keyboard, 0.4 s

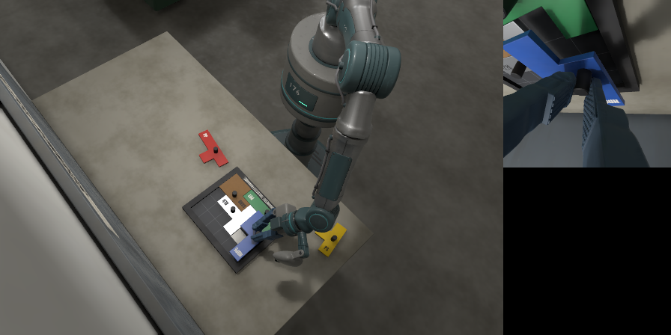R 92 1031 283, -63 77 -4, 3 -3 -100, 14. Base. Camera 1103, 7 89 45, 100 -7 0

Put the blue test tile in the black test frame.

> d1 f16 s1 x13
